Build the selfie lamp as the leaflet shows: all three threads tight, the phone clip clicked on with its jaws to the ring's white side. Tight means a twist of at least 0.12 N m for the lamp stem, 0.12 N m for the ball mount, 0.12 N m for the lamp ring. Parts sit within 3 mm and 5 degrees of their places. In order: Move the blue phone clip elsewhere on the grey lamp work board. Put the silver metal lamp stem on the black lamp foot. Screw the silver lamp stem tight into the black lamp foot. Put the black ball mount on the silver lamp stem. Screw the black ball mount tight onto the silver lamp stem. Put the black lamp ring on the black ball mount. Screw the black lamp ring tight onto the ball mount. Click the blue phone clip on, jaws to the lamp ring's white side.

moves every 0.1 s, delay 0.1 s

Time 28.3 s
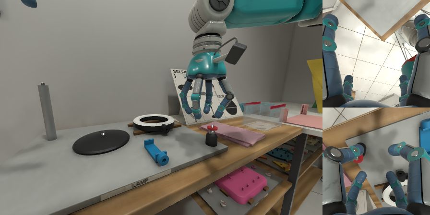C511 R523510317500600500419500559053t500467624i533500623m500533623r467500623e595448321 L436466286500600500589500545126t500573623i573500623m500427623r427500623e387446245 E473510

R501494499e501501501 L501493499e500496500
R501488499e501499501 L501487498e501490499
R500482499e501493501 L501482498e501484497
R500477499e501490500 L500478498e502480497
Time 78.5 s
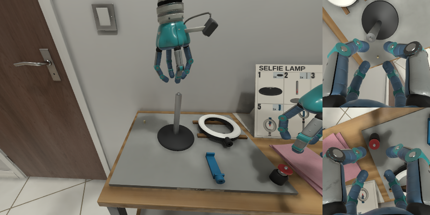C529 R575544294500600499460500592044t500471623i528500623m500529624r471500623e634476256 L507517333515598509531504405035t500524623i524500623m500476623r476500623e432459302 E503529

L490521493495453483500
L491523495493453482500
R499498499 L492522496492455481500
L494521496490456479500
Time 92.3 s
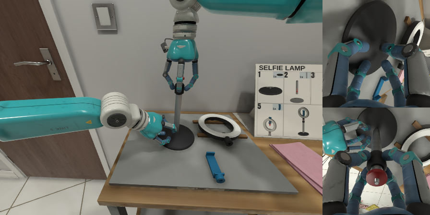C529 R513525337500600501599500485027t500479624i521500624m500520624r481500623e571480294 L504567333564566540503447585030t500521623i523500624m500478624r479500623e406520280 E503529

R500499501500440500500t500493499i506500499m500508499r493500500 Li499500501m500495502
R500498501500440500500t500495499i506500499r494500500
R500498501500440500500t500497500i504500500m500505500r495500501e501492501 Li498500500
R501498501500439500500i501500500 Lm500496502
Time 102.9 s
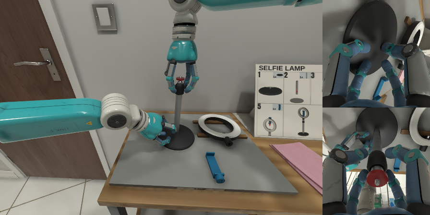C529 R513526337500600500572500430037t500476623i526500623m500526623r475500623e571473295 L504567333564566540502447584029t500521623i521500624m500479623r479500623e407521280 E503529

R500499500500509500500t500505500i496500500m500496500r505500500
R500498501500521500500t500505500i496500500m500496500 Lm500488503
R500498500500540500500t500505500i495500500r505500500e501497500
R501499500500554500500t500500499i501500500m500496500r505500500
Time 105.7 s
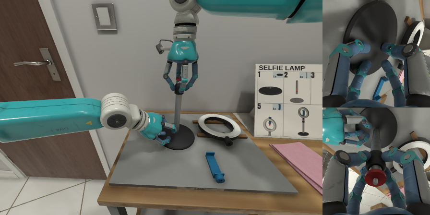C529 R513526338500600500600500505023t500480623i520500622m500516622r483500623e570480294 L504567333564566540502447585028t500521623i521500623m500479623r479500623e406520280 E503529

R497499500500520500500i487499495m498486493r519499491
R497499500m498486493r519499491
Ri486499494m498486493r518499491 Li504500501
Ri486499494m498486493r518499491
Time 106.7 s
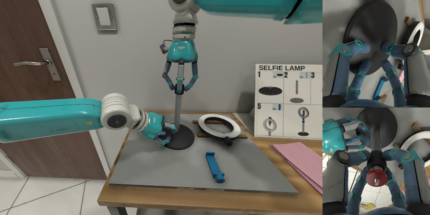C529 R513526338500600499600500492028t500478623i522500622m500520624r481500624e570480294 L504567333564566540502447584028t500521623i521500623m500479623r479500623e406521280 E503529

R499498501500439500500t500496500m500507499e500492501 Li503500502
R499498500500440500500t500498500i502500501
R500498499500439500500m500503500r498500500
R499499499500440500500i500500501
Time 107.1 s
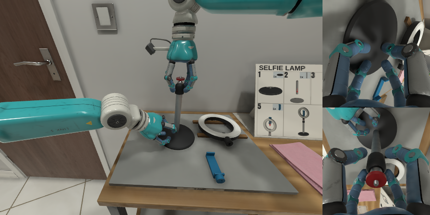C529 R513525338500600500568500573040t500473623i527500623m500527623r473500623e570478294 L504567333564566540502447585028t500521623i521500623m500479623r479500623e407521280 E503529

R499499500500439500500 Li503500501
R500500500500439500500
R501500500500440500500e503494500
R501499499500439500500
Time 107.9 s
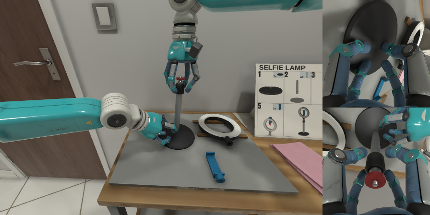C529 R513525338500600500414500551041t500473623i527500624m500527623r473500623e571475295 L504567333564566540502447585028t500521623i521500623m500479623r479500623e406520280 E503529

R500499500500440500500e501494500 Lm500491503
R500499500500439500500
R501498500500440500500
R500498500500440500500
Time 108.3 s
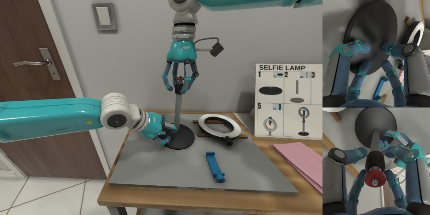C529 R513525338500600500406500465041t500473623i527500624m500527623r473500623e571473295 L504567333564566540502447585028t500521623i521500623m500479623r479500623e406520280 E503529

R500499500500439500500
R500499500501439500500
R500499500500440500500
R500499500500440500500e500497500
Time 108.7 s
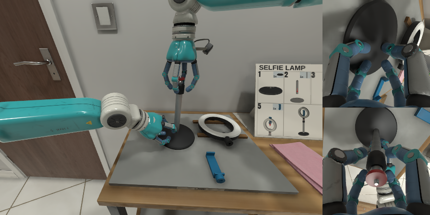C529 R513525338500600500469500405041t500473623i527500624m500527623r473500623e571473295 L504567333564566540502447585028t500521623i521500623m500479623r479500623e406520280 E503529

R500499499500440500500
R500498499500440500500
R500499500500450500500
R500498500500474501500
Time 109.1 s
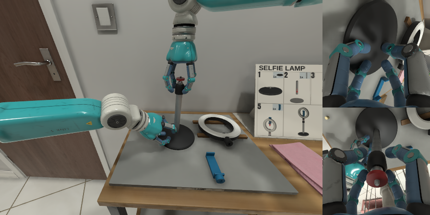C529 R513526338500600500554500416041t500473623i527500624m500527623r473500623e571473295 L504568333564566540502447585028t500521623i521500623m500479623r479500623e407521280 E503529

hold
hold
R500499500 Li502500501
Rt500505500i494500500m500496501r505500500
R500499500500502500500
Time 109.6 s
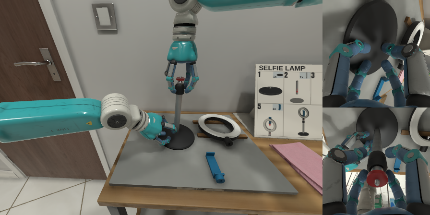C529 R513526338499600500572500431041t500473623i527500624m500527623r473500623e571473295 L504568333564566540502447585028t500521623i521500623m500479623r479500623e406521280 E503529

R499498500500505500500t500505500i494500499m500495500r505500500
R499498500500509500500t500505500i493500500m500494500r505500500
R500499500500520499500t500505500i496500500m500494500r505500500e501497499
R500499499500540500500t500505500i499500500m500494500r505500500
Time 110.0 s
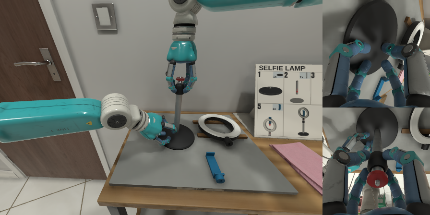C529 R513526338499600500567500425030t500479623i522500624m500523623r478500623e571473295 L504568333564566540502447585028t500521623i521500623m500479623r479500623e406521280 E503529

R500498499500555500500i500500499m500499500r506500500
R500499499500560500500t500503498i492500497m500494497r504500498
R499499500500560500500t500508496i485500494m500488494r509500495
R499499500499561500500t500510495i483500493m500486494r510500494e500499499
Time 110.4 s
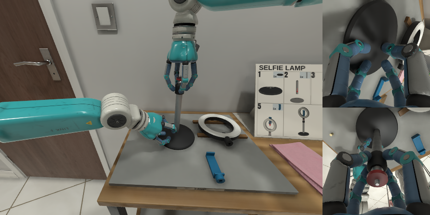C529 R513526338500600500502500400026t500481624i522500624m500520624r482500624e571473295 L504567333564566540502447585028t500521623i521500623m500479623r479500623e406520280 E503529

R499498500499561500500i485500494m500488495
R499498499500561500500i484500493m500488494r511500495
R499498499500561500500t500511495i483500492m501486493r512500494
R499498499500561500500t500512494i481500491m501484492r514500493 L499506499
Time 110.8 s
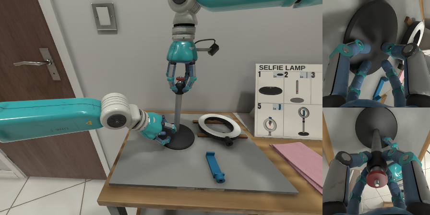C529 R513526338500600500431500428024t500481623i520500624m500519623r482500623e571474295 L504567333564566540502447585028t500521623i521500623m500479623r479500623e406520280 E503529

R499498500500561500500t500513494m501484492r515500493
R499498500500560501500m501484492e501499500
R499499500500561501500m501484492
R499498499500560500500i481499491m501484493r515499493
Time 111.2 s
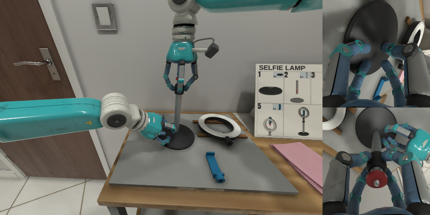C529 R513526338500600500402500520024t500481623i520500624m500519623r482500623e571475295 L504567333564566540502447585028t500521623i521500623m500479623r479500623e406520280 E503529

R499498499500561500500
R499498499500561501500
R499498499500561501500
R499498499500561500500e499502500
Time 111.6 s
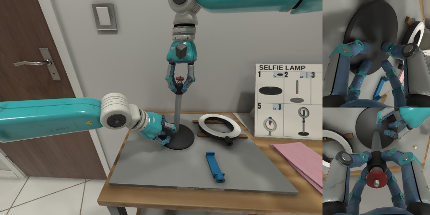C529 R513526338500600500445500583024t500482623i519500624m500519623r482500623e571476295 L504567333564566540502447585028t500521623i521500623m500479623r479500623e406520280 E503529

R498498499500561500500
R498498500500561501500i482499492m501484492r515499493
R498498500500560501500i482499492m501483492r515499493
R499498499500560500500i482499492m501483492r515499493e499501500
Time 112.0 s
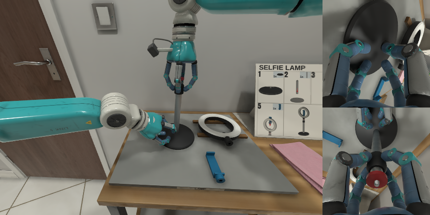C529 R513526338500600500542500591024t500482623i519500624m500519623r482500623e571478294 L504567333564566540502447585028t500521623i521500623m500479623r479500623e406520280 E503529

R499499499500561500500i482499491m501483492r515499492 L499506499
R499498500500561500500i482499491m501483492r515499493
R499498500500557501500i482499491m501483492r515499493
R499499500500552500500i482499491m501483492r515499493 Lm500490502
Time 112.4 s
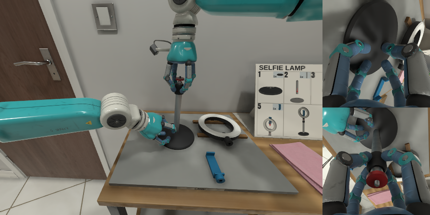C529 R513526338500600500597500525024t500482623i519500624m500519623r482500623e570479294 L504567333564566540502447585028t500521623i521500623m500480623r479500623e406520280 E503529

R499499500500539500500i482499491m501483492r515499493 Li503500501
R499499500500520500500i482498491m501483492r515498493
Ri482498491m501483492r515498493 Lm500490503
Ri482498491m501483492r515498493
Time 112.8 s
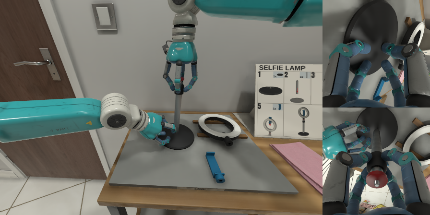C529 R513526338500600500595500469024t500482623i519500624m500519623r482500623e569481294 L504567333563566540502447585028t500521623i520500623m500479622r479500623e406520280 E503529

Ri482498491m501483492r515498493 L499506499
Rt500507497i489499496m501491496r508499496
R500498500500498500500t500501500i499500500m500499500r501500500 Lm500490504
R500498500500487500500t500499500i501500500m500501500r499500500e501495501
R500498500500466500500t500497500i502500500m500502500r498500500 Li503500502
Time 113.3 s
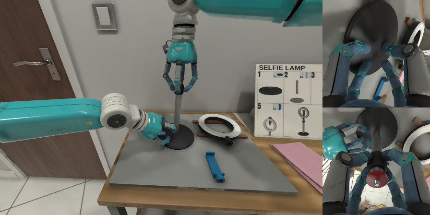C529 R513526338500600500596500471026t500481624i521500624m500520624r481500623e569481294 L504567333564566540502447585028t500521623i520500623m500479623r479500623e406520280 E503529

R500498500500450500500t500496499i503500499m500503499r496500499
R500498501500445500500t500493500i506500499m500506500r493500500
R501498501500444500500m500507499r493500500 Li504500502
R501498501500444500500
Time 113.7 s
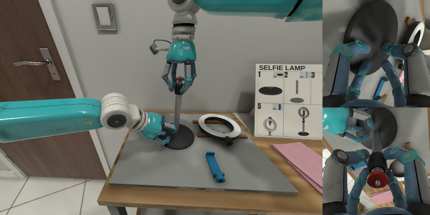C529 R512526338500600501591500541036t500475623i525500624m500525623r477500623e570479294 L504567333564566540502447585028t500521623i520500623m500479623r479500623e406520280 E503529

R501498500500443500500i501500500m500502500e502493501
R500498500500444500500
R500498500500444500500
R500499500500443500500m500499500
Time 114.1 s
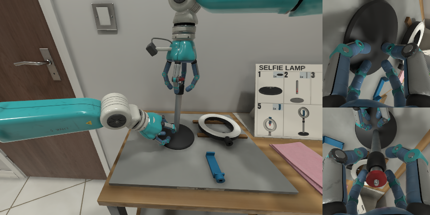C529 R513525338500600501540500592042t500473624i527500623m500528623r473500623e571477295 L504567333564566540502447585028t500521623i520500623m500479623r479500623e406520280 E503529

R500499500500444500500
R500498500500444500500
R500498500500444500500e500494501
R500499500500443500500 Lm500489504
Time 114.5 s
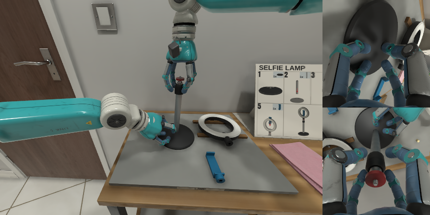C529 R512525338499600500450499586041t500473624i527500623m500527623r473500623e571476295 L504567333564566540502447585028t500521623i520500623m500479623r479500623e406520280 E503529

R501499501500444500500
R501498500500444500500 Li505500502
R500498500500444500500
R500498500500444500500
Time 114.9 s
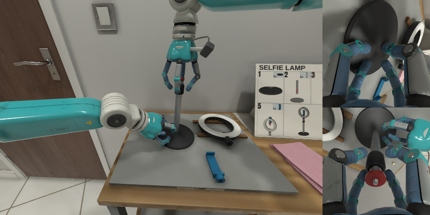C529 R513525338499600500402499521041t500473624i527500623m500527623r473500623e571475295 L504567333564566540502447585028t500521623i520500623m500480623r479500623e406520280 E503529

R500498500501443500500e500494501
R500498500501443500500
R500498500500443500500
R500499499500444500500
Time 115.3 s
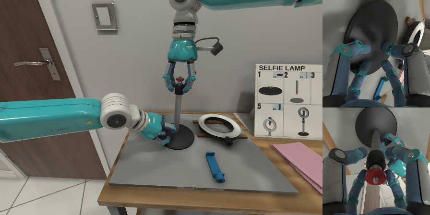C529 R513525338499600500419500441041t500473624i527500623m500527623r473500623e571473295 L504568333564566540502447585028t500521623i520500623m500480623r479500623e406520280 E503529

R501499500500444500500
R501499500500444500500
R500499500500454500500
R500499500501476500500
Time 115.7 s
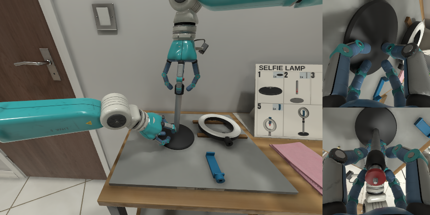C529 R513525338500600500488499401041t500473624i527500623m500527623r473500623e571473295 L504567333564566540502447585028t500521623i520500623m500480623r479500623e406520280 E503529

R500499500501493500500
Li506500502m500488504
hold
Rt500506500i494500500m500495500r504500500
R500498500500502500500
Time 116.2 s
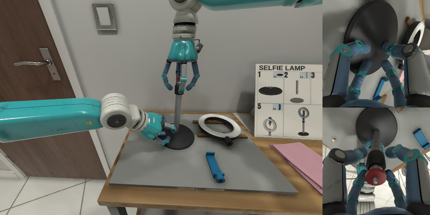C529 R513525338500600500500500400041t500473624i527500623m500527623r473500623e571473295 L504567333564566540502447585028t500521623i520500623m500480623r479500623e406520280 E503529

R500498500500505500500t500506500i494500500m500495500r504500500
R500499500500509500500t500506500i494500500m500495500r504500500
R500499500499518500500t500501499i494500499m500495500r504500500
R500499500499532500500i499500499m500495500r504500500
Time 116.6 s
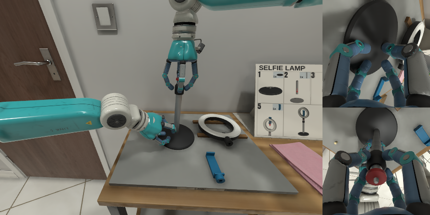C529 R513525338500600500490500401028t500479624i521500624m500521623r478500623e571473295 L504567333564566540502447585028t500521623i520500623m500480623r479500623e406520280 E503529

R500500499500543500500m500494500r505500500
R500500499500547500500m500499499r505500500
R501500500500547500500t500505498i492500497m500495497r504500498
R501500500500547500500t500509497i487500496m500492496r509500496
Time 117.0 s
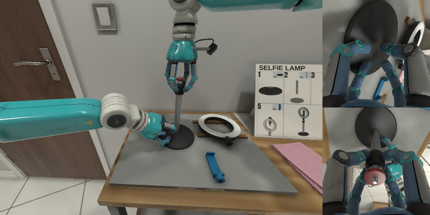C529 R513525338500600500434500425027t500478623i521500623m500518623r481500624e571475295 L504567333564566540502447585028t500521623i520500623m500480623r479500623e406520280 E503529

R501500500500547500500t500511496i485500494m500488495r512500494
R501500500500547500500t500512495i485500493m500486493r515500492
R501500500499547500500i484499493m500486493r516499492 L499507499i507500502m500487504
R501500500499547500500r516499492
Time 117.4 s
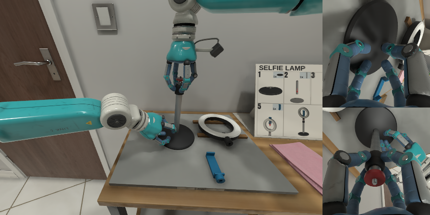C529 R513526338500600500401500485023t500480623i518500623m500517622r481500623e571477295 L504567333564566540502447585028t500521623i520500623m500480623r479500623e406520280 E503529

R501500500500547500500r516499492 L499506499
R501500499500548500500i484499492r516499492
R501500499500544500500
R501500499499535500500
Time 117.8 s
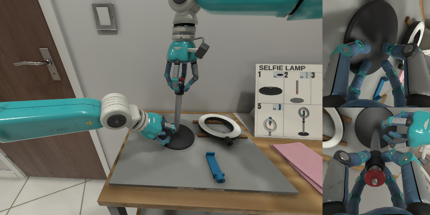C529 R513526338500600500410500544023t500480623i518500623m500517622r481500623e570478294 L504567333564566540502447585028t500521623i520500623m500480623r479500623e406520280 E503529

R501500498499529500500i485499492r516499492
R501500498500527500500i485499492r516499492
R500500498500527500500i485499492r516499492
R500500499500527500500t500512495i485498493r516498492
